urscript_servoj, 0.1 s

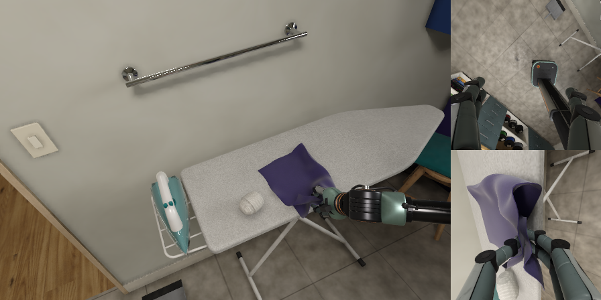R joints -28 10 107 -28 -55 -117, 361 -390 908, 46 -47 -75, -54 53 -66, 0, tips 0 -11 147, 12 4 147, -12 5 148. L joints 12 121 139 -60 76 -48, 314 327 1340, 0 0 -100, 0 -100 0, 126, tips 0 75 145, 12 -74 147, -12 -74 147. Torso joints 919. Camera 352 158 1635, 36 -64 -68, -92 -39 -11
servoj([-0.4863, 0.1686, 1.8639, -0.4948, -0.9546, -2.0416]) # right
rq_move(255) # right
set_thumb([0.000, -0.011, 0.147]) # right
set_index([0.012, 0.004, 0.147]) # right
set_middle([-0.012, 0.005, 0.148]) # right
servoj([0.2135, 2.1118, 2.4229, -1.0406, 1.3306, -0.8437]) # left
rq_move(0) # left
set_thumb([0.000, 0.075, 0.145]) # left
set_index([0.012, -0.074, 0.147]) # left
set_middle([-0.012, -0.074, 0.147]) # left
set_torso([0.919])

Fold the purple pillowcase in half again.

servoj([-0.4895, 0.1535, 1.8521, -0.5299, -0.9366, -2.0245]) # right
rq_move(254) # right
set_thumb([0.000, 0.004, 0.140]) # right
set_index([0.012, -0.006, 0.143]) # right
set_middle([-0.012, -0.006, 0.142]) # right
servoj([0.2122, 2.1169, 2.4230, -1.0377, 1.3260, -0.8454]) # left
